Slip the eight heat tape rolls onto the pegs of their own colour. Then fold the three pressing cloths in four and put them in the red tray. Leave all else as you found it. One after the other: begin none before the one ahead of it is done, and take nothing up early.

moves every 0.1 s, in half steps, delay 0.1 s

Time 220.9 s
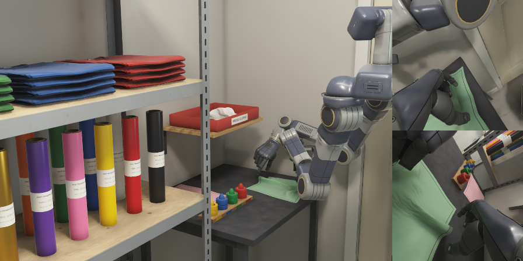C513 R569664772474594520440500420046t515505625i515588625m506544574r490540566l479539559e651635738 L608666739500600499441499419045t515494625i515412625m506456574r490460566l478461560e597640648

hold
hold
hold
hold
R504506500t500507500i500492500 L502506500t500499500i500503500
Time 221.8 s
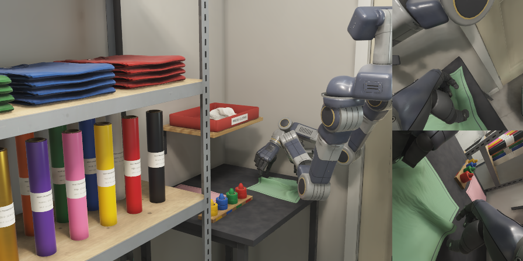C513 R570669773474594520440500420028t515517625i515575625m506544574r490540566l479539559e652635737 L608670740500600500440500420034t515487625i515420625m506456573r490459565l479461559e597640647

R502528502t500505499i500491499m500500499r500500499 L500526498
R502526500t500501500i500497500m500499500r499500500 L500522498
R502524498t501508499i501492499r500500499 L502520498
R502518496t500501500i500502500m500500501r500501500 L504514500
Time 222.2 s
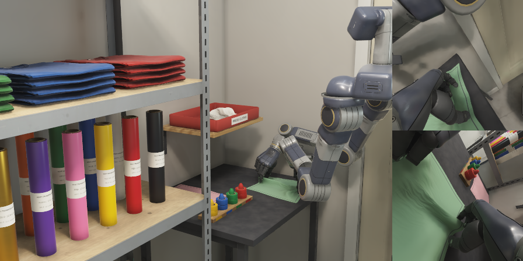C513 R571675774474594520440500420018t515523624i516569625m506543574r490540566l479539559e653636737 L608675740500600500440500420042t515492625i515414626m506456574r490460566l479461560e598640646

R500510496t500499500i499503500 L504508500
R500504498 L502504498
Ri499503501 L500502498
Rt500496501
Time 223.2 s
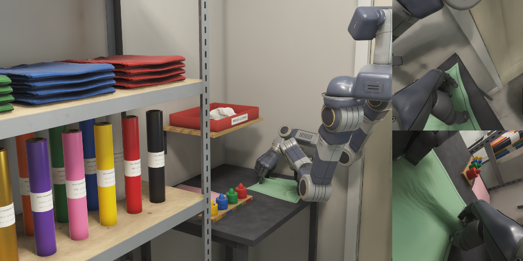C513 R571676773473594520440500420014t515527624i515568626m506543575r490541566l479539559e653636737 L609676740500600500440500420039t515490624i515416625m506456574r490460566l479461560e598640646

Rt500505500i500492499 Lt500496500i500505500
Rt500504500i501491499
Rt500504500i501490499 Lt500496500i500505500
Rt500505500
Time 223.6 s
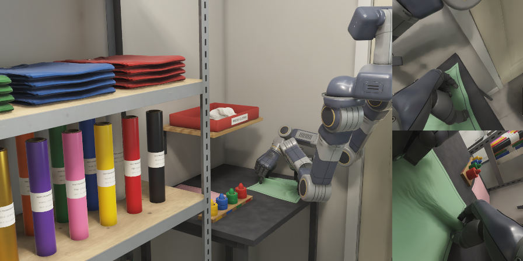C513 R570676773473594519440499420007t515532625i515565627m506543575r490541566l479539559e653636737 L609676740500600500440500420035t515488624i514419626m506456574r490460566l479461560e598640646

Rt500505500i501489499 Lt500496500i500505500
Rt500505500i501488499 Li501505500
Rt500505500i502487498 Lt501496500i501506500
Rt500505500i502486497 Lt501496500
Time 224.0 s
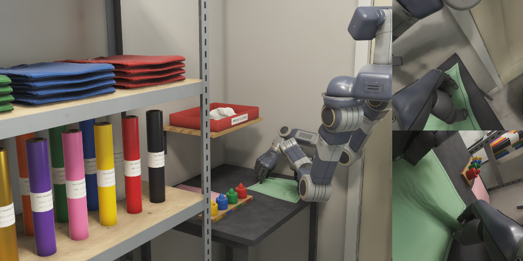C513 R570676773473594519440499420000t515538625i515561628m506543575r490541566l479539559e653636737 L609676740500600500440500420032t515486625i515421626m506456574r490460566l479461560e598640646

Rt500505500i502487497 Lt500495500i500506500
R504504500t500507499 L500500498i500506500
R504500500500500498500i501495499 L502496496t500495500i500506500
R502498500t502514495i503484495m500500499r500500499 L502494498t500495500i500507500
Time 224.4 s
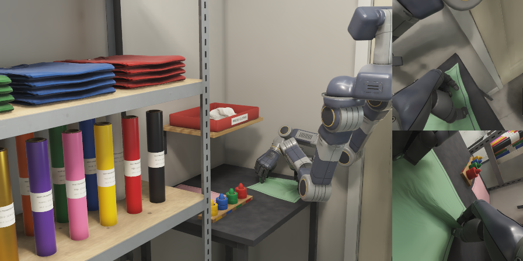C513 R570676773473594520440500420000t515540625i516555627m506543575r490541566l479539559e653636737 L609676740500600500440500420025t515481625i515426626m506456574r490460566l479461560e598641646

R502496500t503526488i505471487m500500497r500500497l500500498 L500492498t500495500i500507500
R502496498t505537480i508461478 L500492498t500495500i500507500
Rt504535481i507463479m500500497r500500497l501500497 Lt500495500i500507500
Rt503528487i505471486m500500497r500500497 Lt500495500i501507500
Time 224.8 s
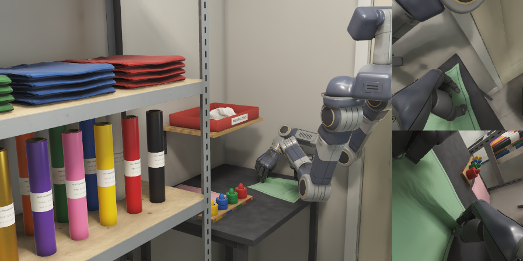C513 R571675774474595519440500420000t515540625i517553626m506543571r490541563l479539557e653636737 L609675740500600500440500420015t515475625i515435626m506456574r490460566l479461560e598640647

Rt502519492i504479491m500500497r500500497l501500498 Lt500495500i501508500
R500498498t502519493i504480492m500500497r500500497l500500498 Lt500494500i501508500
Ri504480492m500500497r500500497l500500498 L502498498t500503499i499492499
Rm500500497l500500498 L502492500t500513500i499481499
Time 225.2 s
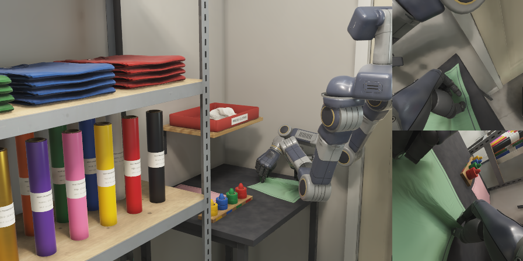C513 R571675774474595519440500420000t515540625i516554626m506544567r490540559l479539554e653636737 L609674740500600500440500420007t515470625i516441626m506456574r490460566l479461560e598640647

Rm500500497r500501497l500501498 L502488500t500522500i499473499
Rm500500497 L502488498t500520500i500477500
Rm500501498l500501499 L502490498i500487500
Rr499501499l500501499 L502494498
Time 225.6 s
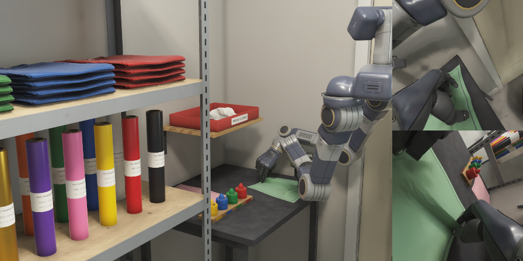C513 R571675774474595519440500420000t515540625i516554626m506544564r491541557l479540552e653636737 L609672740500600500440500420044t515493625i515412626m506456574r490460566l479461560e598640647

Rm500501499 Lt500502500
Rr499502499l500501499
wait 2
L500504498
L502510500
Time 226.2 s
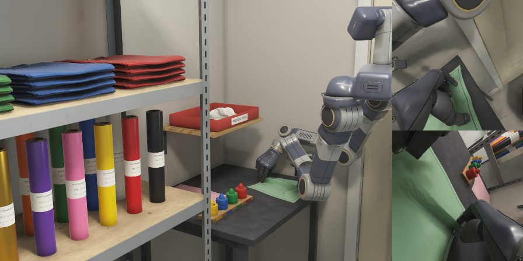C513 R571675774474595519440500420000t515540625i516554626m506545563r490543556l478542551e653636737 L609672740500600500440500420047t515496625i515411626m506456574r490460566l479461560e598640647

L502514500
L502514502
L502510502
L502506500
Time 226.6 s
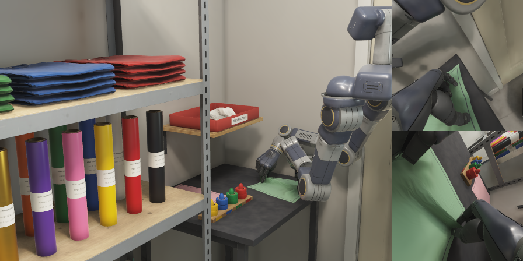C513 R571675774474595519440500420000t515540625i516554626m506545563r490543556l478542551e653636737 L609675741500600500440500420047t515496625i515411626m506456574r490460566l479461560e598640647

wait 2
Lt500499500i500501500
Lt500496500i500504500
hold
L500498498t500496500i500504500
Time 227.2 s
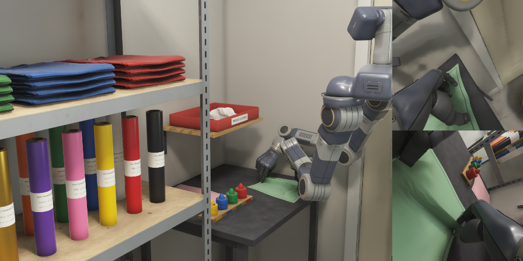C513 R571675774474595519440500420000t515540625i516554626m506545563r490543556l478542551e653636737 L610676741500600500440500420044t515494625i515413626m506456574r490460566l479461560e598640647

Lt500496500i500504500
Li500504500
Lt500497500i500504500
Lt500497500i500505500
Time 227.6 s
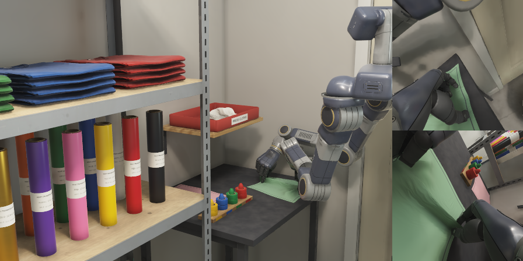C513 R571675774474595519440500420000t515540625i516554626m506545563r490543556l478542551e653636737 L610676741500600500440500420037t515489625i515418626m506456574r490460566l479461560e598640647

Lt500497500
Lt500497500i500505500
Lt500496500i500505500
Lt500496500i500506500
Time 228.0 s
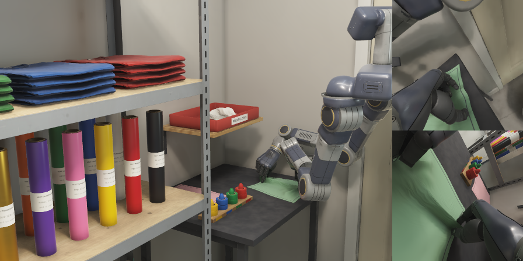C513 R571675774474595519440500420000t515540625i516554626m506545563r490543556l478542551e653636737 L610676741500600500440500420031t515486625i515423626m506456574r490460566l479461560e598640647

Lt500496500i500506500
Lt500496500i500506500
Lt500496500i500506500
Lt500495500i500507500
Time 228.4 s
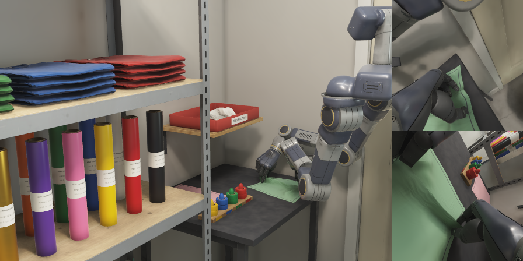C513 R571675774474595519440500420000t515540625i516554626m506545563r490543556l478542551e653636737 L610676741500600500440500420023t515481625i515428626m506456574r490460566l479461560e598640647

Lt500495500i500507500
Lt500495500i501508499
Lt500495500i501509499
Lt500495500i501508500
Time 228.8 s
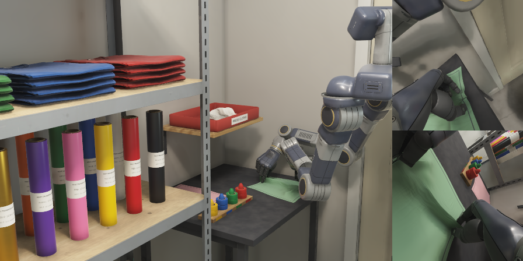C513 R571675774474595519440500420000t515540625i516554626m506545563r490543556l478542551e653636737 L610676741500600500440500420014t515475625i515436626m506456574r490460566l479461560e598640647

Lt500495500i500506500
Lt500495500i501508500
Lt500495500i501509499
Lt500494500i501509499
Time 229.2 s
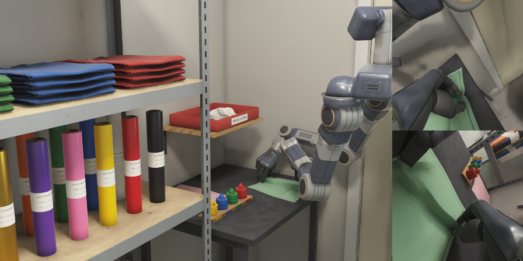C513 R571675774474595519440500420000t515540625i516554626m506545563r490543556l478542551e653636737 L610675741500600500440500420005t515469625i516442627m506456574r490460566l479461560e598640647

Lt500494499i501509498
Lt500493499i501508498
Lt500493499i501507498
Lt500496499i501504499
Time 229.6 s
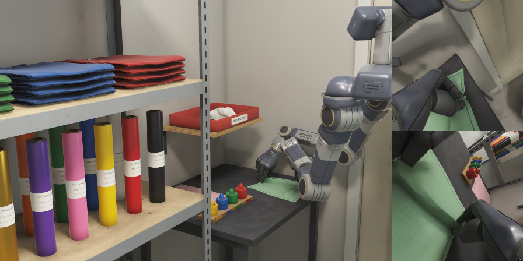C513 R571675773474595519440500420000t515540625i516554626m506545563r490543556l478542551e653636737 L609676741500600500440500420000t515467625i516447626m506456574r490460566l479461560e598640647

L500500498t501482494i503518493m500500498r500500498l500500498
Lt503470487i506530485m500500497r500500497
Lt505463482i506536478m500500497r500500497l501500497
Lm500500497r500500497
Lm500500497r500500497l501499498
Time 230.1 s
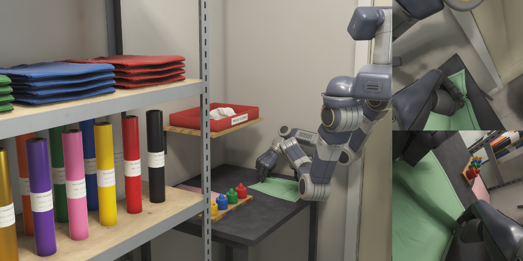C513 R571675773474595519440500420000t515540625i516554626m506545563r490543556l478542551e653636737 L609675741500600500440500420000t514464624i517451625m506456571r490460563l479461557e598640647

Lm500500497r500500497l500500498
Lm500500497r500500497l500500498
Lm500500497l500500498
Lm500500497r500499497l500499498
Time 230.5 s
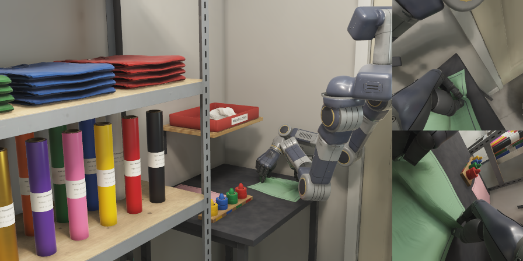C513 R571675773474595519440500420000t515540625i516554626m506545563r490543556l478542551e653636737 L609675741500600500440500420000t514464624i517450625m506456567r490460559l479460554e598640647

Lm500500497l500499498
Ll500499498
Lm500499498r499499499
Ll500499499
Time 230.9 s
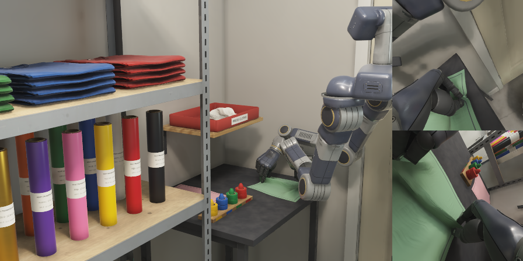C513 R571675773474595519440500420000t515540625i516554626m506545563r490543556l478542551e653636737 L609675741500600500440500420000t514464624i517450625m506455563r490458556l478458551e598640647

Lr500499499
Lr500498499
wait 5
L502494498502500498500
L502488498
L502484498504498498500
L500484498
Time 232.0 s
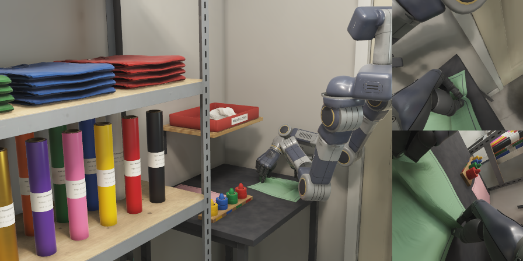C513 R571675774474595519440500420000t515540625i516554626m506545563r490543556l478542551e653636737 L609674741501600501440501420000t514464624i517450625m506455563r490457556l478458551e598640647

L500490496
L500494498
hold
hold
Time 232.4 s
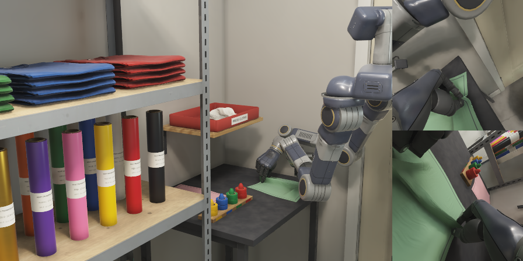C513 R571675774474595519440500420000t515540625i516554626m506545563r490543556l478542551e653636737 L609672741501600502441502420000t514464624i517450625m506455563r490457556l478458551e598640647

Li507534479
Lt504477490i504522489m500500502r500501502l500501501
Lt502504499i500493500m500501507r500504504l501503503
Lt501526501i498472502m500500508r500502508l501502507
Lt501530500i498467500m500500506r500501505l501501505
Lt500524500i498470499m500500505r500500503
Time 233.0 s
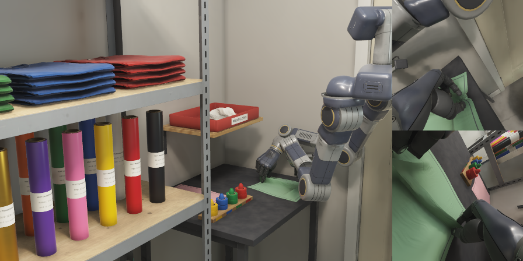C513 R571675774474595519440500420000t515540625i516554626m506545563r490543556l478542551e653636737 L609672741501600502441502420028t515484625i516427627m506456571r490460563l479461557e598640647

Lt500509499i500487498r500500502l500500502
Lr500500502
Lr500500502l500500502
hold
Lr500500501
hold
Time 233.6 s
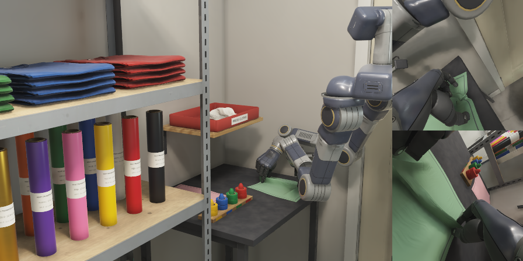C513 R571675774474595519440500420000t515540625i516554626m506545563r490543556l478542551e653636737 L609672741501600502441502420043t515493624i516414625m506456574r490460566l478461560e598640647

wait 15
L504498498t500496500i500505500
L508500498t500489500i500507500
L506504496
L504510496t500496500i500505500
L502514498t500498500i500505500
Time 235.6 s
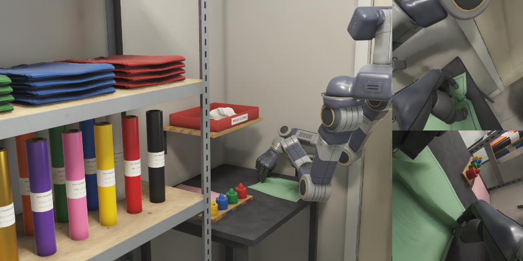C513 R571675774474595519440500420000t515540625i516554626m506545563r490543556l478542551e653636737 L610673741501600502441502420030t515483624i516421625m506456574r490460566l478461560e598641646

L502514500i500503500
L500508500t501487498i501513498m500500498r500500498l500500498
L500504498t500496500i500504500m500501500r500501500l501500500
L500502498t501486498i501513498m500500498r500500498l501500498
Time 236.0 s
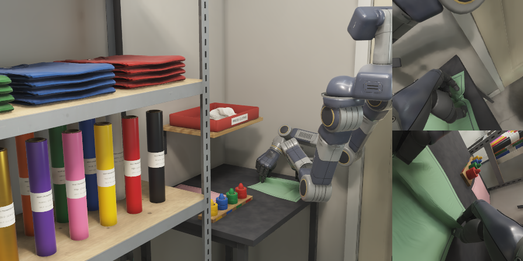C513 R571675774474595519440500420000t515540625i516554626m506545563r490543556l478542551e653636737 L610676741501600502441502420017t516476623i516431624m506456573r490460565l479461559e598641646

Lt499506501i499494501m500500502r500500501l500500501
Lt499508501l500500501
Lt499511501m500500502
Lt499509501i504495501
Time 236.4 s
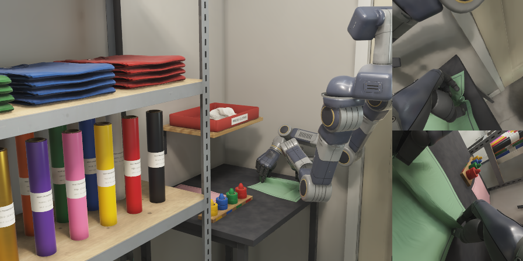C513 R571675774474595519440500420000t515540625i516554626m506545563r490543556l478542551e653636737 L611676741501600502441502420023t515479624i515426625m506456575r490460566l479461559e598641646

Li505485501
Li505485501
Li502487500
Li501491499
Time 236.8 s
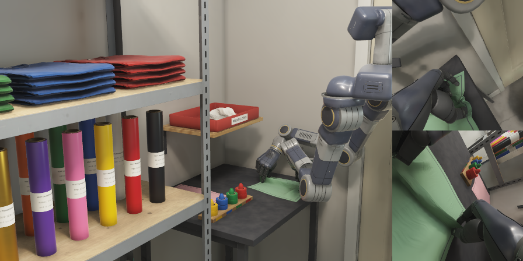C513 R571675774474595519440500420000t515540625i516554626m506545563r490543556l478542551e653636737 L611676741501600502441502420034t515482624i521410626m506456575r490460566l479461560e598641646

Lt500503500i500493499
Li500495499
Li500497500
Li500498500
Li500498500
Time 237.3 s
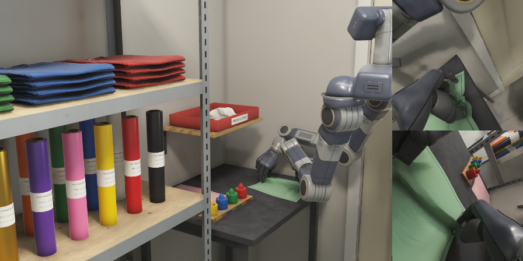C513 R571675774474595519440500420000t515540625i516554626m506545563r490543556l478542551e653636737 L611676741501600502441502420039t515482624i521400625m506456575r490460566l479461560e598641646

Li500497500
Li500497500
Li500496499
Li500494498
L498494498
L498488498
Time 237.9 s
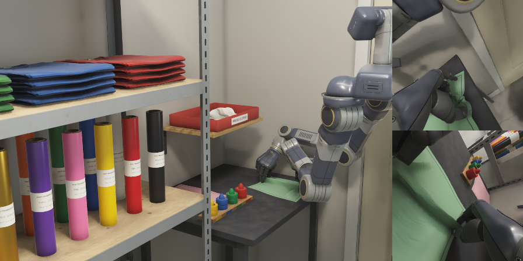C513 R571675774474595519440500420000t515540625i516554626m506545563r490543556l478542551e653636737 L610675741501600501441502420044t515483624i521393624m506456575r490460566l479461560e598641646

L498480500i500498499
L500480500
L500486498
L500494498i500501501
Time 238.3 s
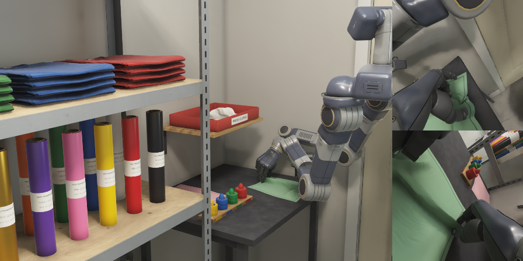C513 R571675774474595519440500420000t515540625i516554626m506545563r490543556l478542551e653636737 L610672741501600502441502420046t515485624i521391623m506456575r490460566l479461560e598640647

Li500502501
Li500501500
Li500499500
Li500499500
hold
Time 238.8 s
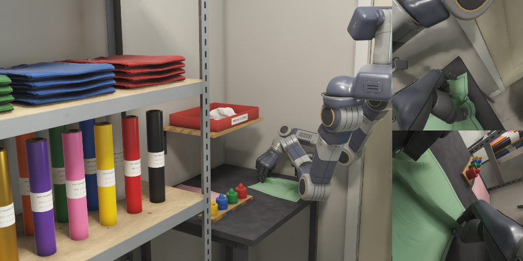C513 R571675774474595519440500420000t514540625i516554626m506545563r490543556l478542551e653636737 L610672742501600502441502420046t515485624i521391623m506456575r490460566l479461560e598640647

Li501500500
Li500499500
L502498496i500499500
L502498494498500502500
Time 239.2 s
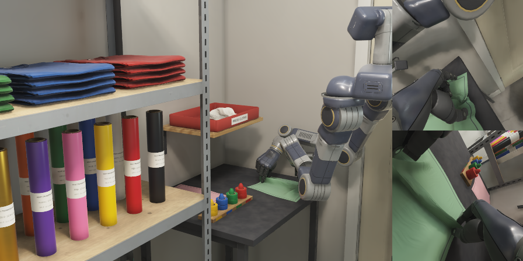C513 R571675774474595519440500420000t514540625i516554626m506545563r490543556l478542551e653636737 L610672741501600502441502420046t515485624i521391623m506456575r490460566l479461560e598640647

L503496490494500504500
L505494488490502507500
L505496488490500507500
L503504488492500506500
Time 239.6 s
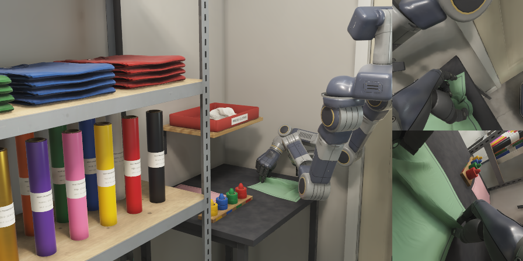C513 R571675774474595519440500420000t514540625i516554626m506545563r490543556l478542551e653636737 L611671739497600496440495420045t515485624i521393624m506456575r490460566l479461560e598640648

L501514490494500504500
L502518494496500502500
L502514498
L502506498
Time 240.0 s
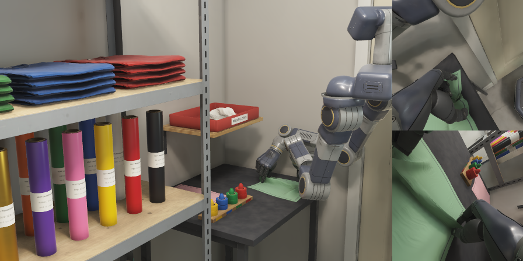C513 R571675774474595519440500420000t514540625i516554626m506545563r490543556l478542551e653636737 L611675738495600493441491420045t515485624i521393624m506456575r490460566l479461560e598640648

hold
hold
L500500498
L502500506
L507500514
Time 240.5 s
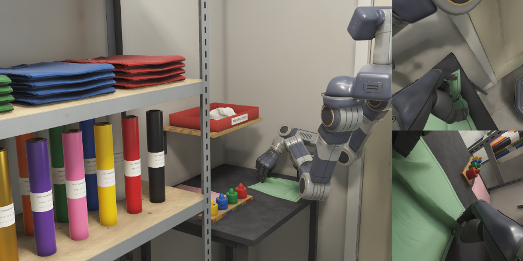C513 R571675773474595519440500420000t514540625i516554626m506545563r490543556l478542551e653636737 L611675739495600493441491420045t515485624i521393624m506456575r490460566l479461560e598640649

L511500521
L514498525
L516496529
L516498529
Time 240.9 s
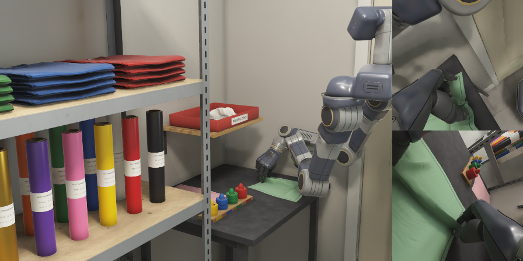C513 R571675774474595519440500420000t514540625i516554626m506545563r490543556l478542551e653636737 L614675744495600492441491420045t515485624i521393624m506456575r490460566l479461560e598637654

L511498523
L507498514
hold
L502498500
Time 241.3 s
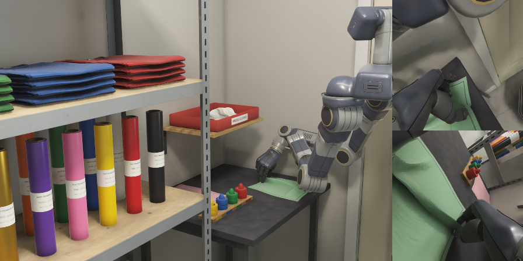C513 R571675774474595519440500420000t514540625i516554626m506545563r490543556l478542551e653636737 L616675748495600493441491420046t515485624i521393624m506456575r490460566l479461560e598635657

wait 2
L500492498
L498484496
L496476492502500500500
L493476486504500498500
